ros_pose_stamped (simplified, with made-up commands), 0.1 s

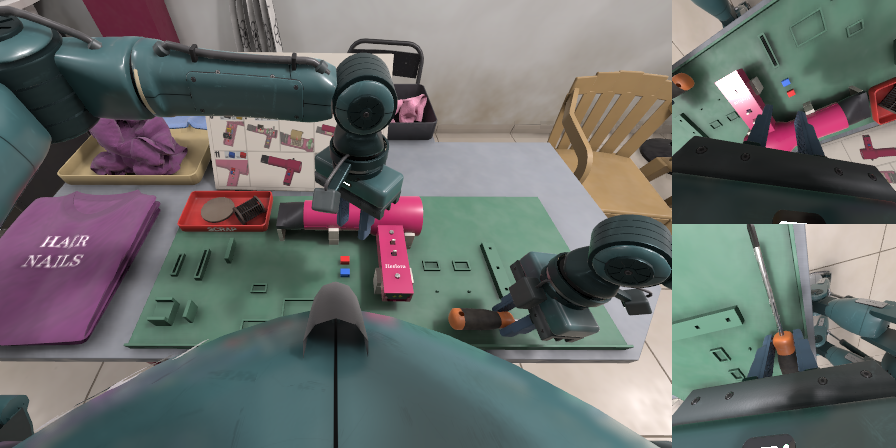R 270 -278 49, 0 17 -99, -100 1 0, 27. L 383 -28 158, 0 0 -100, 65 76 0, 32. Base. Head 0 52. Camera 105 0 509, 62 0 -78, 0 -100 0
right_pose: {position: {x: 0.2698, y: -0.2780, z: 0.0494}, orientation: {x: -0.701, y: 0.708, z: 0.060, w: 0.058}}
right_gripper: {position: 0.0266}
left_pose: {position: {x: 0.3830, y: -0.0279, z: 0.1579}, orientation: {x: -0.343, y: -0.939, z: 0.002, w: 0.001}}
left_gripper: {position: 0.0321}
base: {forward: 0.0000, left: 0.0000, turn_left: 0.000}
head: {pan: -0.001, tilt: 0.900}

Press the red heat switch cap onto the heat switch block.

right_pose: {position: {x: 0.2701, y: -0.2780, z: 0.0496}, orientation: {x: -0.701, y: 0.708, z: 0.060, w: 0.059}}
right_gripper: {position: 0.0003}
left_pose: {position: {x: 0.3891, y: -0.0246, z: 0.1409}, orientation: {x: -0.179, y: -0.984, z: 0.002, w: 0.001}}
